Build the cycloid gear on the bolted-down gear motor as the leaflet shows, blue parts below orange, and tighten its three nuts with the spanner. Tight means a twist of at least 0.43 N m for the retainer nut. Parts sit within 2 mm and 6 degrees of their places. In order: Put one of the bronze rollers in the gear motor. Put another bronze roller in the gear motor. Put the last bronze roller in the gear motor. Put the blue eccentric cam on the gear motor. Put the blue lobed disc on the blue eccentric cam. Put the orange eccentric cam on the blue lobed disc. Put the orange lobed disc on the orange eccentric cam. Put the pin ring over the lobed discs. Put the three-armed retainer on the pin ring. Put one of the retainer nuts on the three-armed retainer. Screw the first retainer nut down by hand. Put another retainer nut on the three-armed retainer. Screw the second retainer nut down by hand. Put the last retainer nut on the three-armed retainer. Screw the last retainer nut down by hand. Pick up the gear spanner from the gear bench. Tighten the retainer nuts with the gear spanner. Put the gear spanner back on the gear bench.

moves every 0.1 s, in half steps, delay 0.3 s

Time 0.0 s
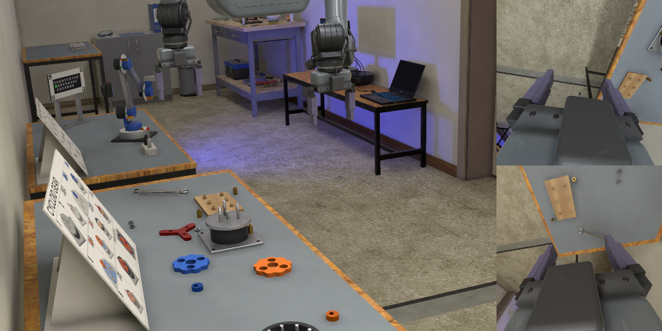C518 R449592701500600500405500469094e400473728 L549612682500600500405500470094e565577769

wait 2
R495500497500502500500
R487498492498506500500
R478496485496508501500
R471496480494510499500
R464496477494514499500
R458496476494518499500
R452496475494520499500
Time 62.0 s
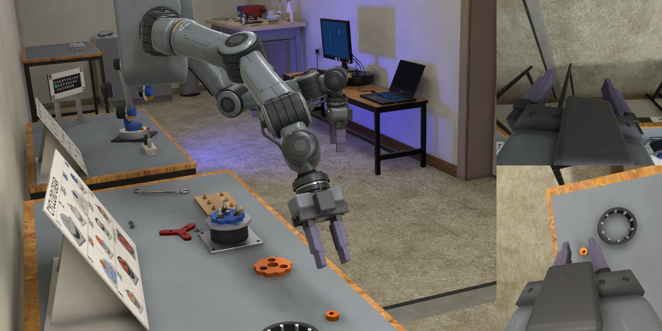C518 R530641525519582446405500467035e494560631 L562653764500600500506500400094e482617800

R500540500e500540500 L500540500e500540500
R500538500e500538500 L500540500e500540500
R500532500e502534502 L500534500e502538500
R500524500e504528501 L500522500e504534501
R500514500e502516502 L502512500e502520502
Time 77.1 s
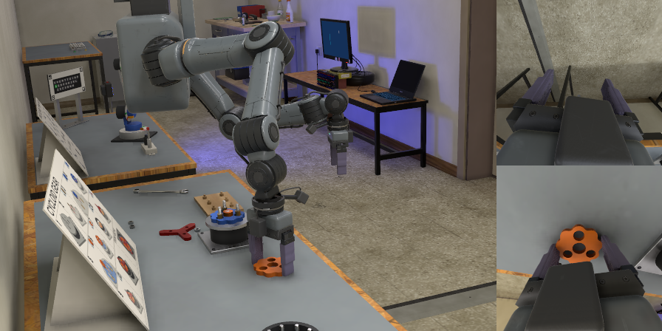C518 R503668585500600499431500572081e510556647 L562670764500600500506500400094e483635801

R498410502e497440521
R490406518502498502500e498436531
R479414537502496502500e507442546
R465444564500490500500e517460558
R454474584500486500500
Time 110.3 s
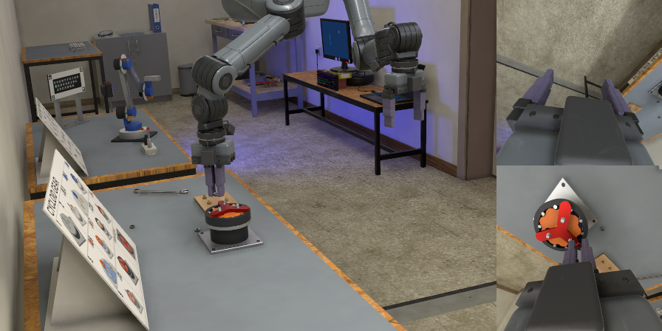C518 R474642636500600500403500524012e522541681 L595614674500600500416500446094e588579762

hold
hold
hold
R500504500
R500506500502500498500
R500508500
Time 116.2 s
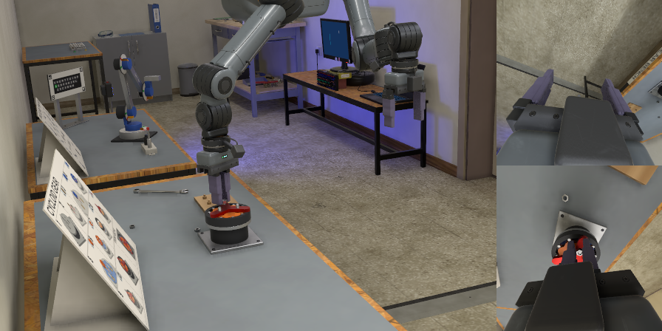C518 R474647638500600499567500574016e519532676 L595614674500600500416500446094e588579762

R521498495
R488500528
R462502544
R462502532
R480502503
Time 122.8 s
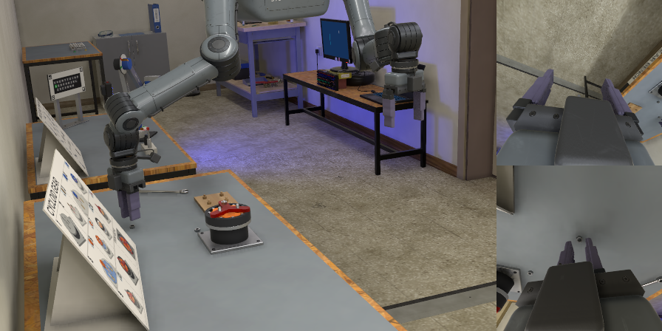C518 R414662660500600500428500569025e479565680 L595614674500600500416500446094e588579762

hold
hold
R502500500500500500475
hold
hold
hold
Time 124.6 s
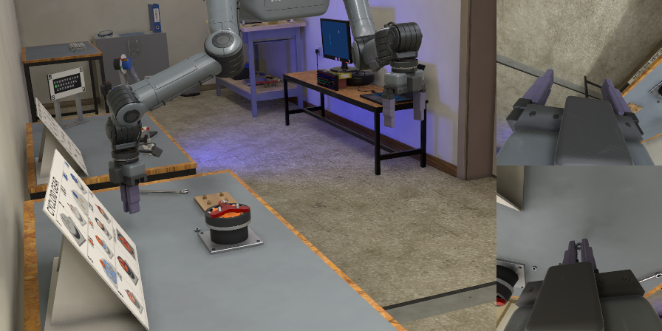C518 R416654658499600499427500568012e483561678 L595614674500600500416500446094e588579762

R588488451500478500500e560482507
R588488449500478500500e554482508
R588490449500476500500e550482509
R588490449500476500500
R588488449500478500500
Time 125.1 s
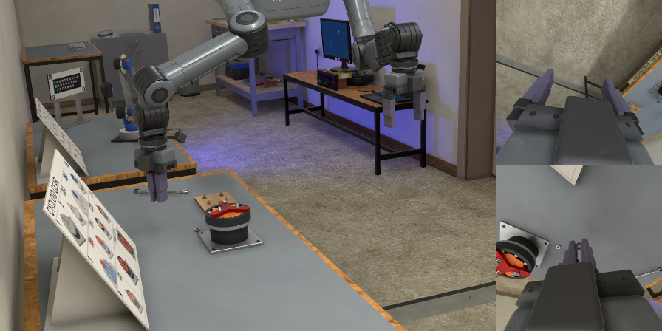C518 R438646646500600500414500552012e500550675 L595614674500600500416500446094e588579762

R586488449500478500500
R580488452500480498500
R571492459498482498500
R551504472498486500500
R530516484500492500500
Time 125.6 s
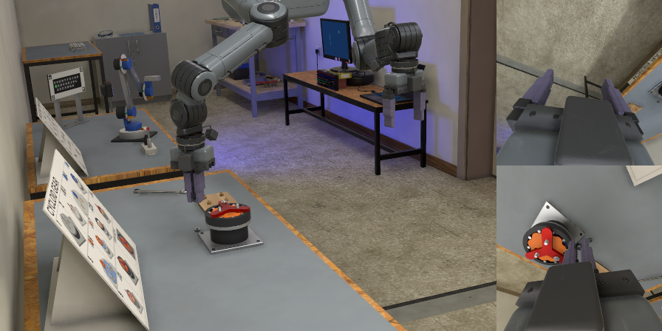C518 R462643631499600500405499532012e512545677 L595614674500600500416500446094e588579762

R511512492
hold
R500500500
hold
hold
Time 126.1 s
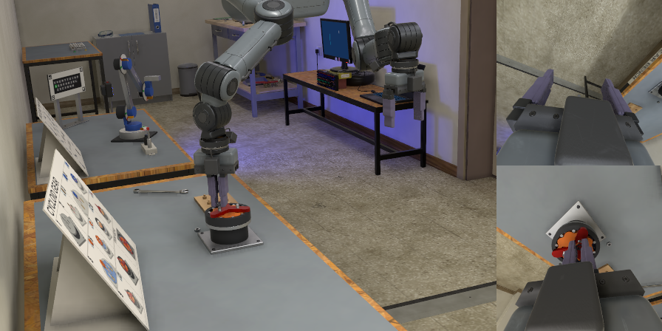C518 R474644624500600500402500521012e514545678 L595614674500600500416500446094e588580762

hold
R498504500500498500500
R498506502502496500500
R498508502
R498510500500506500500
R500506500500546500500e494484489
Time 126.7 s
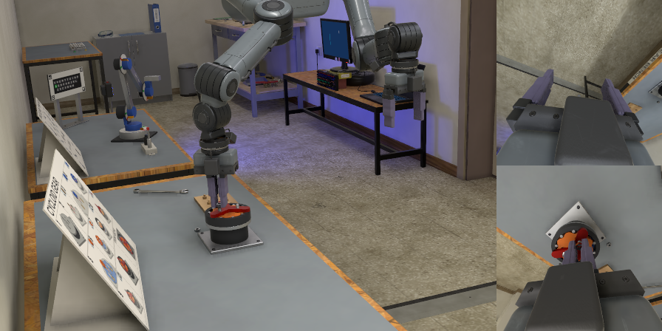C518 R474644624500600500402500520012e514545678 L595614674500600500416500446094e588580762

R500504500500588500500
R500504500500606500500
R500504500500608500500
R500504500500608500500
R500504500500610500500e489464483
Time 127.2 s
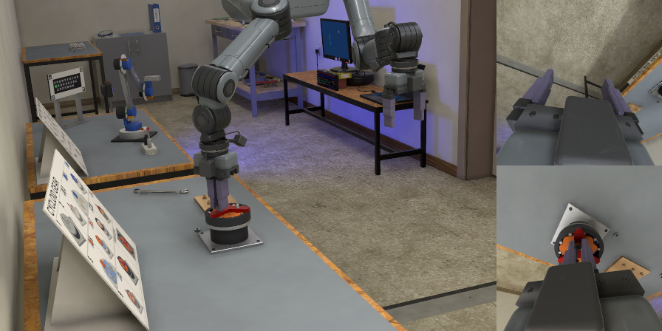C518 R474645624500600501420500560012e513542676 L595614674500600500416500446094e588579762

R500504500500610500500
R500504500500610500500
R500504500498610500500
R500504500498602500500e481464483
R500500500500562500500
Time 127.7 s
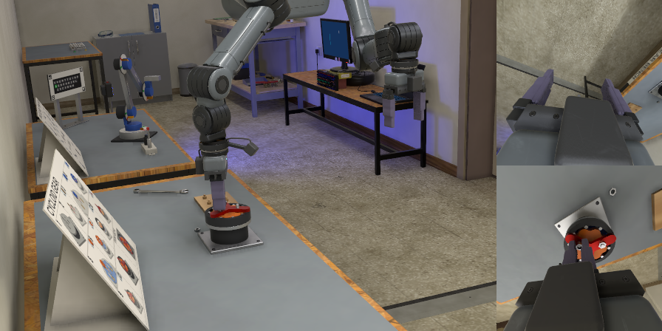C518 R474645624501600501512499599012e510533672 L595614674500600500416500446094e588579762

R500496500500522500500
R500494500
hold
hold
R500498500500500500510
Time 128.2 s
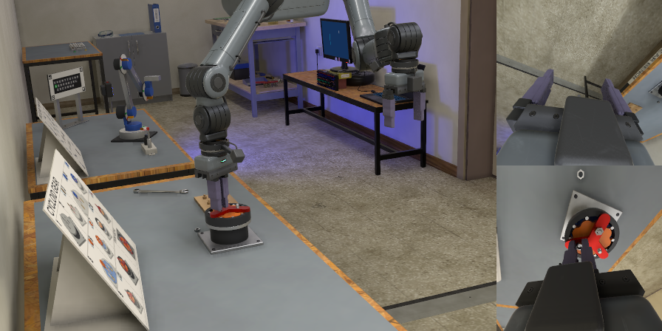C518 R474645624500600500566500575012e507526669 L595614674500600500416500446094e588579762

R500500500500500500504
hold
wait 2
R498502500
R489506510
R480510517
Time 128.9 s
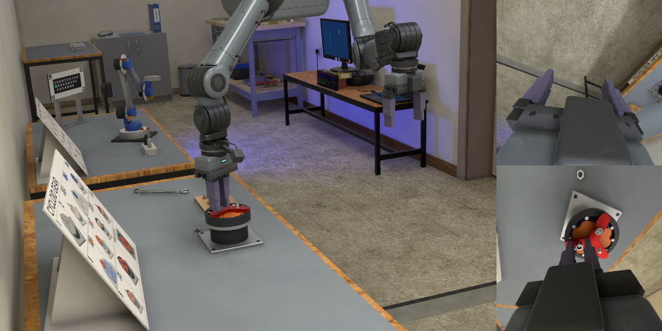C518 R474645624500600500566500575016e507526669 L595614674500600500416500446094e588579762

R481506509
R489502496
R517500475
R537498460e505520503
R538498470e516516510
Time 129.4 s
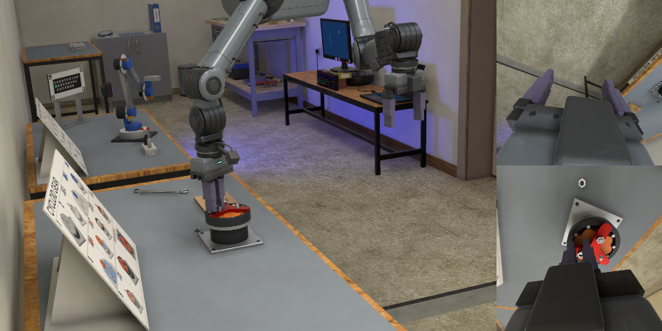C518 R471647626500600500566500575016e507527669 L595614675500600500416500446094e588579762

R521498495e522504511
R490500526e515500504
R462502542e509508505
R462502530e498516502
R482504499e490516501
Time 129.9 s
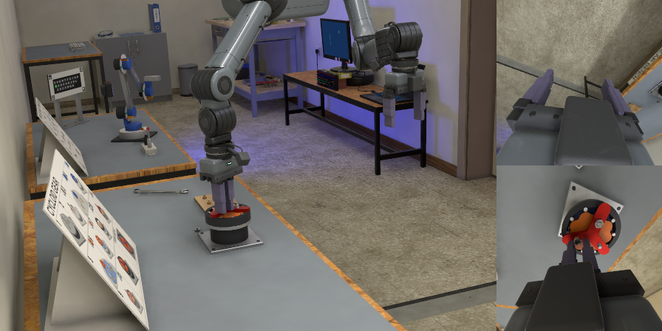C518 R477647622500600500566500575016e509529670 L595614674500600500416500446094e588579762

R514500470
R536498458
R538498468
R520498497
R488500528
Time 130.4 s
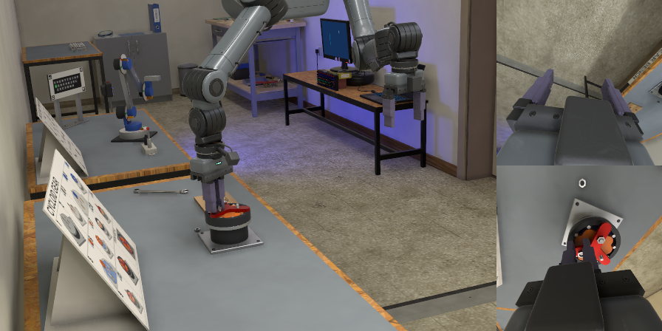C518 R472647626500600501566499575017e509532671 L595614675500600500416500446094e588579762

R462502542
R462504530502500500500
R480502501
R514500472
R538498458
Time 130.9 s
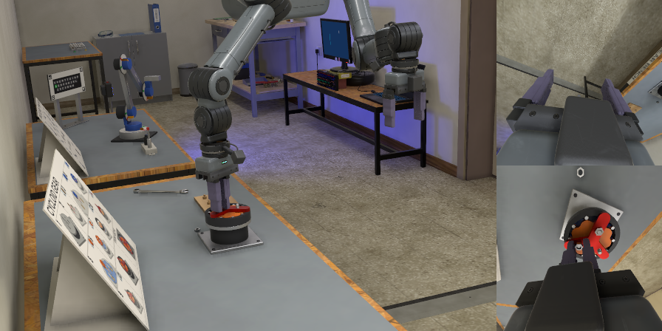C518 R473646625500600499566501575016e511532672 L595614674500600500416500446094e588579762

R540498468
R523498495
R488500526
R460502542
R462502530
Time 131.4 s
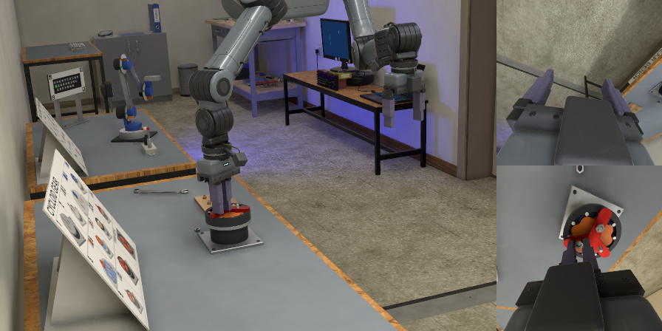C518 R477647622501600500566500575016e509532671 L595614675500600500416500446094e588579762

R482502501
R514500470
R538500458
R538498470
R525498494
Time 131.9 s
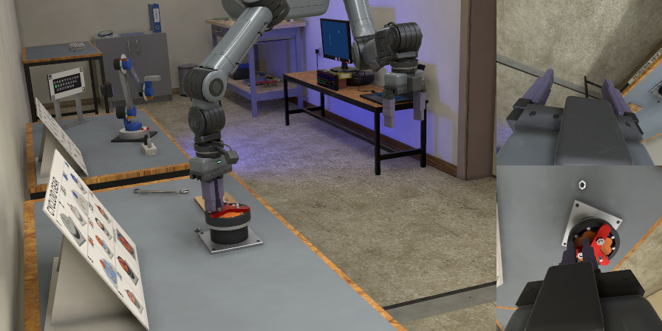C518 R471647626501600500566500575016e509533671 L595614675500600500416500446094e588579762

R490500526e510492501
R462502542
R464502528
R482502501
R512500472
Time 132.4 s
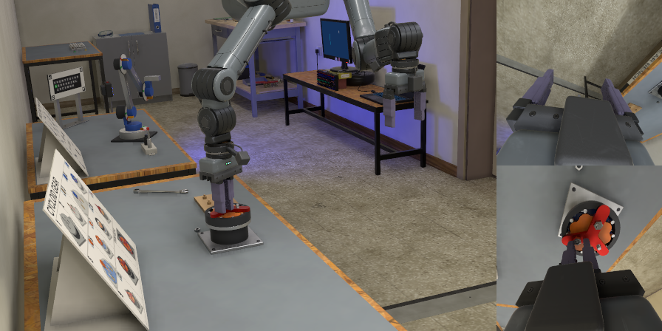C518 R476647623500600499566501575016e511532672 L595614674500600500416500446094e588579762

R537498460
R538498470
R521498495
R490500526
R462502542
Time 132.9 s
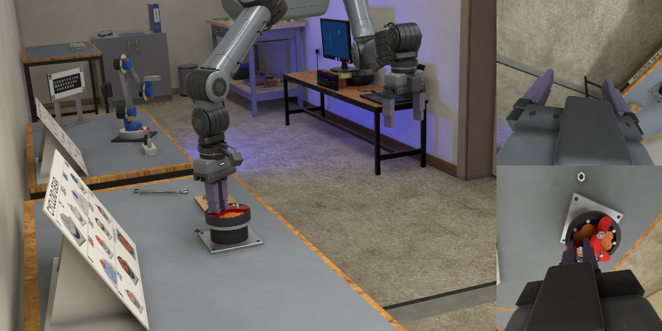C518 R475647624500600501566499575017e508532671 L595614675500600500416500446094e588579762

R462504530
R480504503
R514500472
R538498458
R538498468
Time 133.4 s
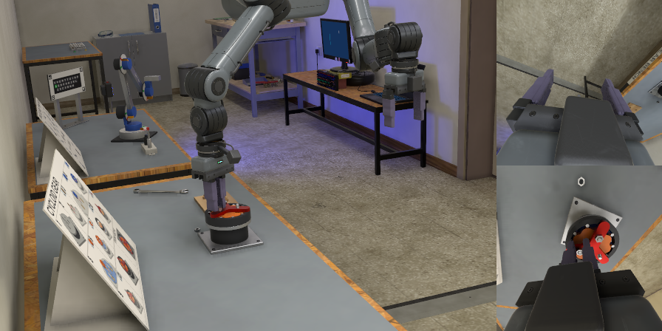C518 R471647627500600499566500575016e510532671 L595614674500600500416500446094e588579762

R522498497
R488500528
R461502540
R464504528
R480504503
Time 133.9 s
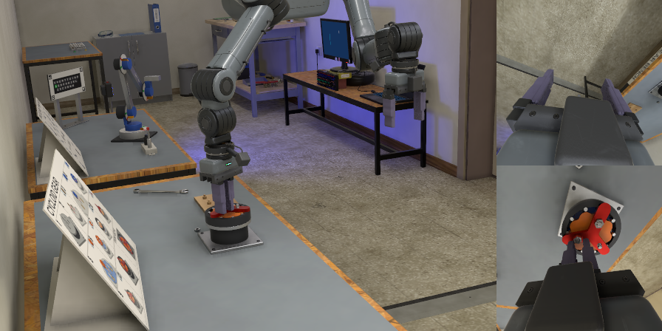C518 R477647622500600500566500575016e510532671 L595614674500600500416500446094e588580762

R514500472
R538498458
R541498466
R523498495
R490500526e515492504
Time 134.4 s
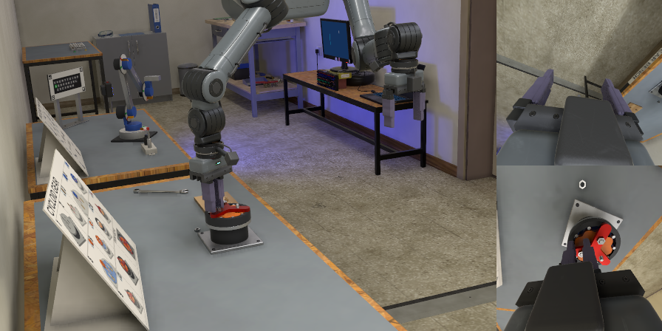C518 R472647626500600501566499575016e509533671 L594614675500600500416500446094e588579762

R461502540
R464502528
R484502500
R512500472
R529498465
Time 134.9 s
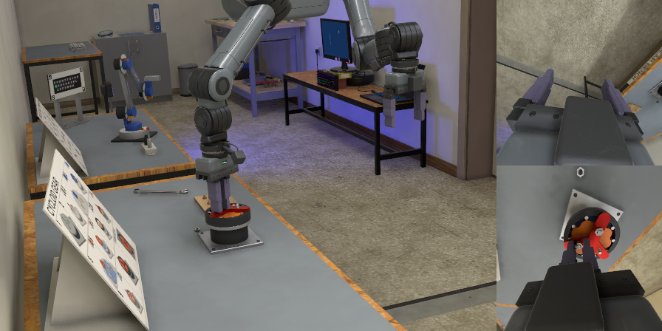C518 R473647625501600499566501575016e511532672 L595614674500600500416500446094e588580762

R517492479
R499488504
R489484510
R497482505
R502488500
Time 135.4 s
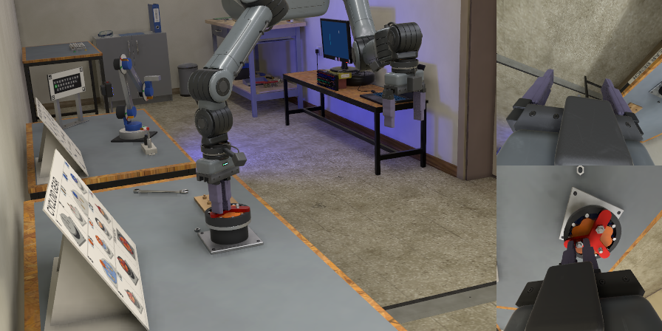C518 R475647623500600500566500575016e509532671 L595614675500600500416500446094e588580762

R502496500
hold
hold
R500502500500500500506
R500504500
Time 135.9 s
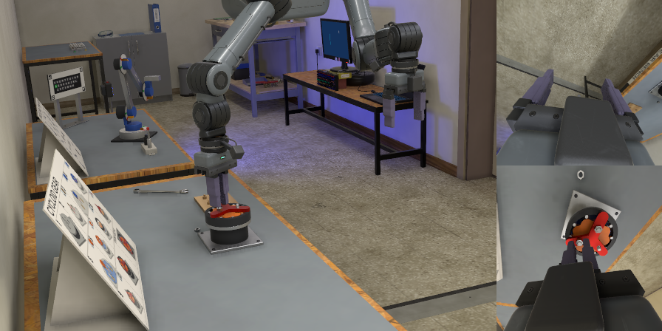C518 R474643624500600500566500575016e511530671 L595614674500600500416500446094e588580762

hold
R500502500
R500506500500500500496
R500512500
R500514500
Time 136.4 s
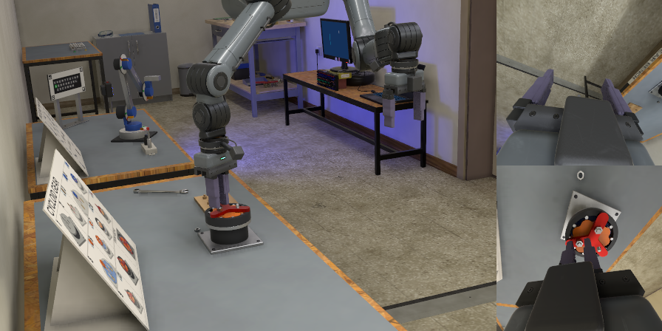C518 R474644624500600500566500575022e511530671 L595614674500600500416500446094e588580762

R498512502
R489508510
R482502515
R483500507
R495500493
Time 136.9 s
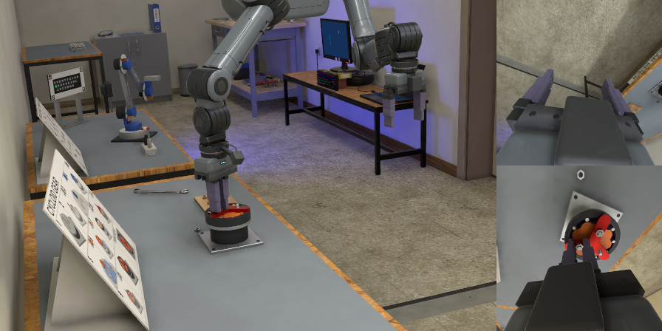C518 R474647625500600500566500575016e510532671 L595614674500600500416500446094e588580762

R513500476
R529498465
R533498477
R521498495
R495500519
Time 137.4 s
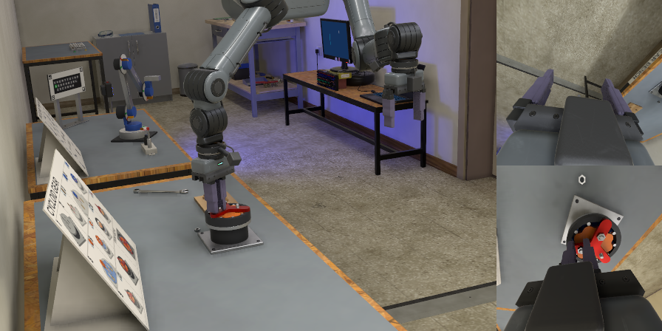C518 R473647625501600501566499575017e509533671 L595614675500600500416500446094e588580762

R475500534
R484498518
R500494498
R509486491
R505480493
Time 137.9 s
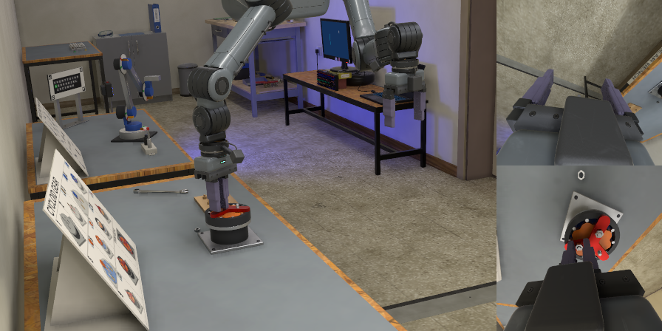C518 R473646625500600498566501575017e511532672 L595614674500600500416500446094e588580762

hold
hold
hold
hold
R495484507500494500500e504484497
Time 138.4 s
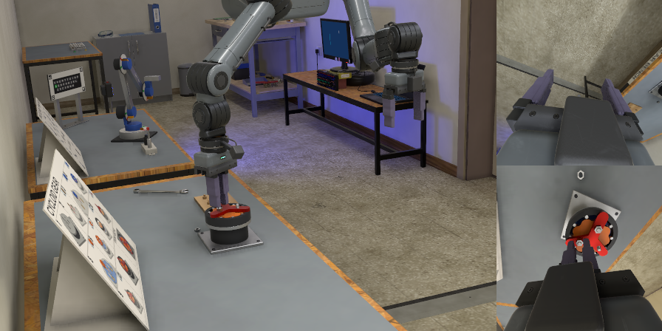C518 R474643624500600500566500575016e511531672 L595614674500600500416500446094e588580762

R486472518500484500500e515480504
R476486532500464500500e515504508
R466510545500446500505
R459522552500438500500
R457522553500436500500
R461522548500436502500
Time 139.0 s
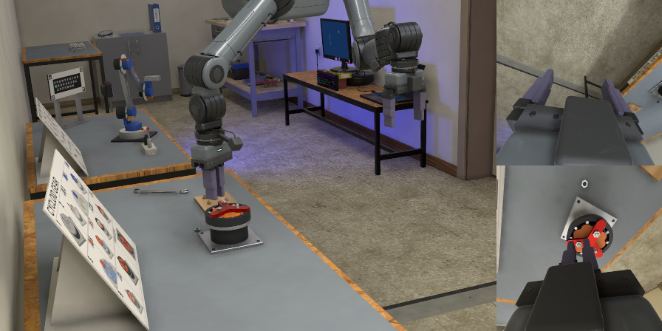C518 R471640628501600499554500584016e513529672 L595614674500600500416500446094e588579762

R466528543500440502500
R473544536502454500500
R476556530502472500500
R484558518500488500500e481534507
R495550507e482522505
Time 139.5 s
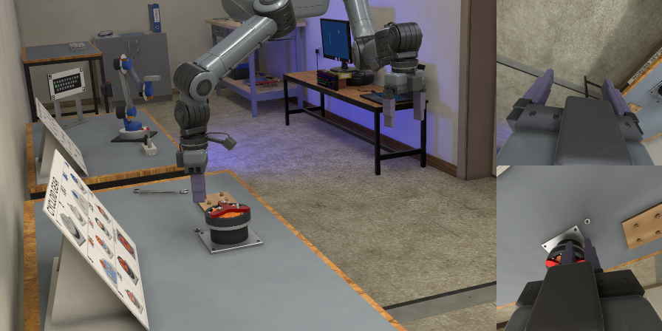C518 R461647642500600500497500600021e515541677 L595614674500600500416500446094e588580762

R500528500
hold
hold
hold
R502518500
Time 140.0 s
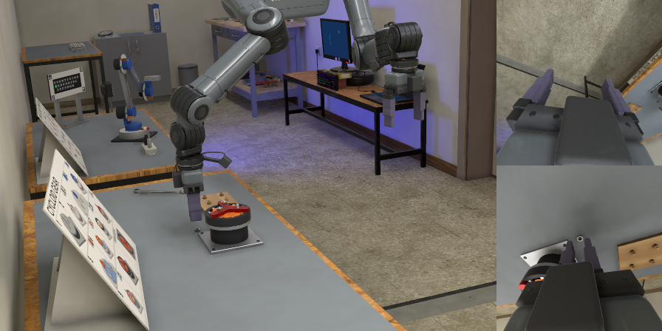C518 R457660646500600501484499599021e510550679 L595614674500600500416500446094e588579762

R504534501
R503536504
R502532502498500500500
R500520500
R500508500
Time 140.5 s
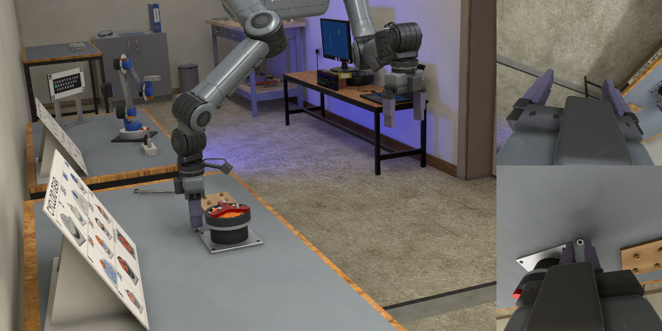C518 R458664646500600501484499599021e509552679 L595614674500600500416500446094e588579762

hold
hold
R500500502500500500479
hold
R500500500
hold
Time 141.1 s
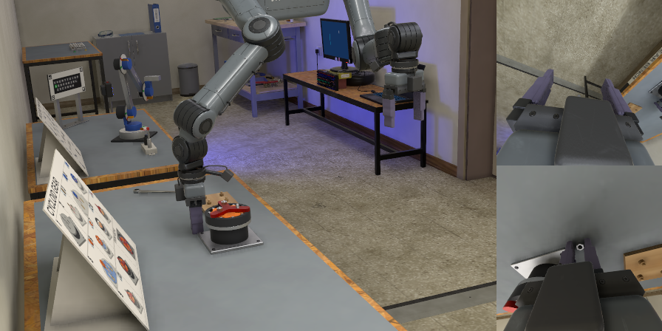C518 R458668646500600500484500599021e507555680 L595614674500600500416500446094e588579762

hold
hold
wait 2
R500476500
R500448500
R502424498
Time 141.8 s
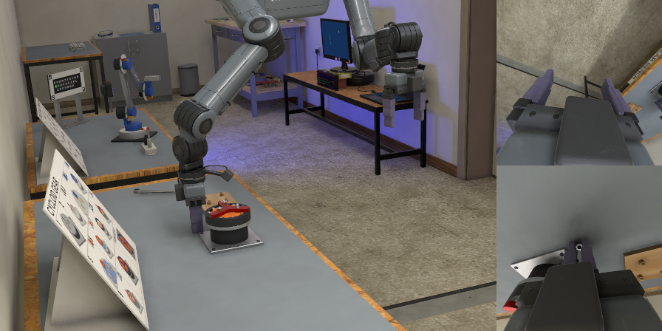C518 R458668647500600500484500599012e507555680 L595614674500600500416500446094e588579762

R504412497e529450488
R516416488502488500500e531450491
R529432480502474500500e530464500
R537458476502456500500e525482506
R539478474500442500500
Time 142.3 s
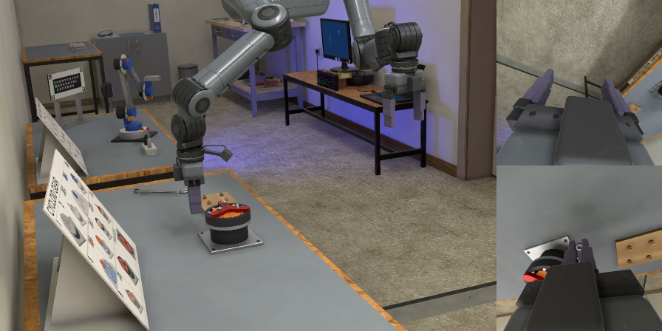C518 R458653646500600499484501599012e514546679 L595614674500600500416500446094e588579762

R542490470500436500500
R548496467500434500500
R551500464500434500500
R551500464500434500500
R552500466500434500500
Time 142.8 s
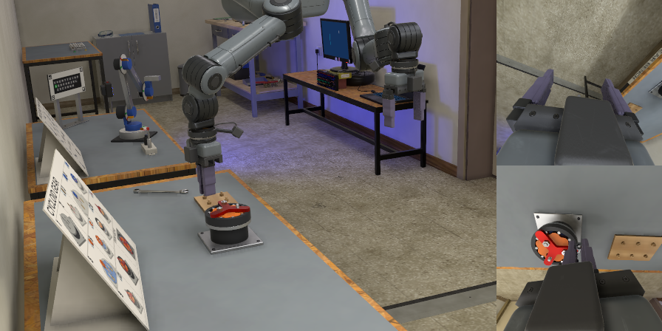C518 R468642639500600500443500582012e520542681 L595614674500600500416500446094e588579762

R550500466500438498500
R537510474500454498500
R520518485498474500500
R507514495498490500500
hold
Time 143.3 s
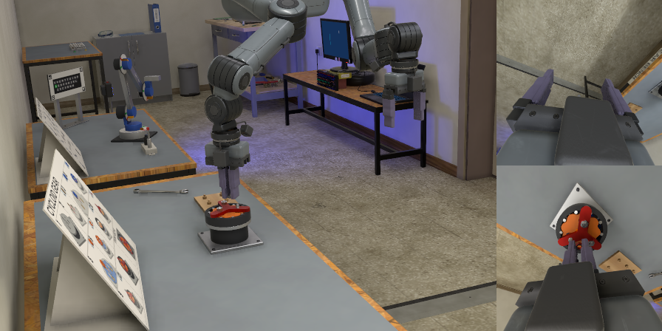C518 R482641630500600500405500532012e523544683 L595614674500600500416500446094e588579762

R500500498500500500500
hold
hold
R496502503
R496504503502498500500
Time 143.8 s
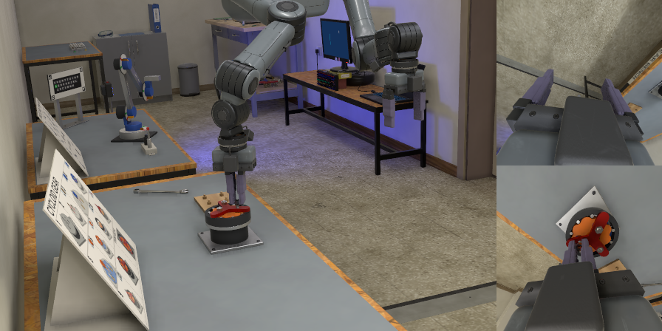C518 R485644628500600500402500521012e522546684 L595614674500600500416500446094e588579762

R498508500e493498495
R500510498500506502500e497496496
R498508500500546502500e499488494
R498504500500588500500e498478488
R498504500500606500500
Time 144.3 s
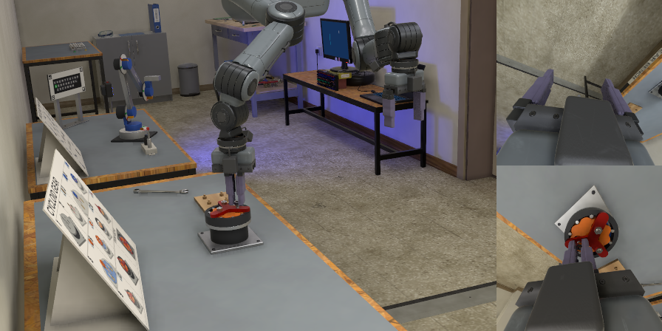C518 R485645628500600501402500520012e521546683 L595614674500600500416500446094e588579762

R498504500500610500500
R498504500500610500500
R498504500500610500500e491466481
R498504500498610500500
R498504500500610500500
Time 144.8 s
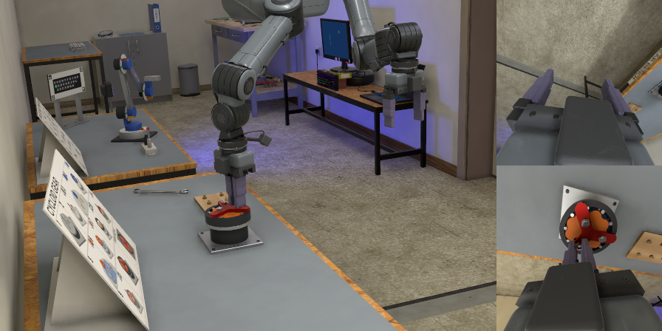C518 R485645628500600501443499582012e521540680 L595614674500600500416500446094e588579762

R498504500500610500500
R498504500500602500500e488466486
R498500500500564500500
R498494500
hold
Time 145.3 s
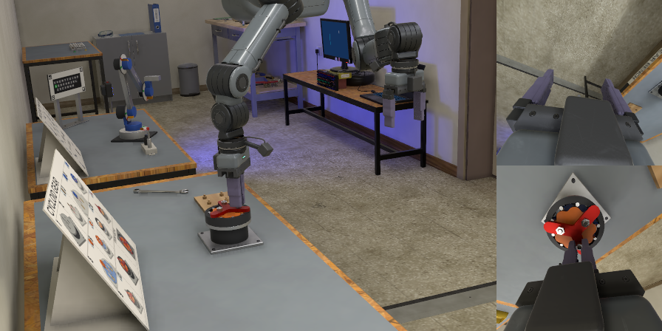C518 R485646628501600500542500591012e519531676 L595614674500600500416500446094e588579762

hold
hold
R498496500500500500510
R498500500500500500504
hold
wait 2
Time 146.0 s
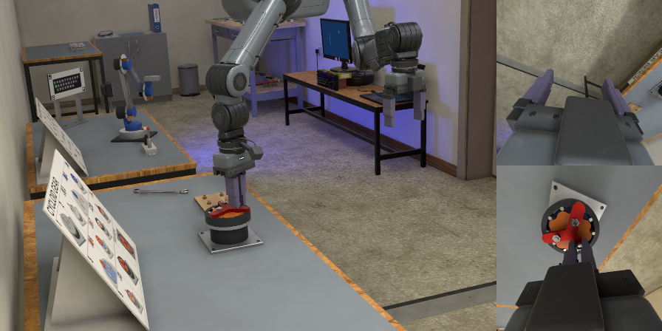C518 R485646628501600500566500575012e517528674 L595614674500600500416500446094e588579762

R498500502
R491504509
R482510515
R481508509
R491502495
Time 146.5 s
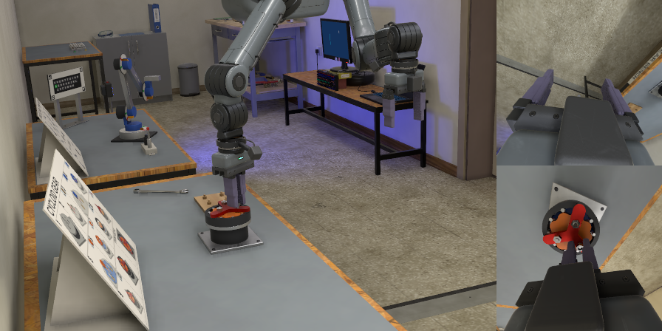C518 R484646628501600500566500575016e517528674 L595614674500600500416500446094e588579762

R517500475
R537498460
R538498470
R520498497
R488500526
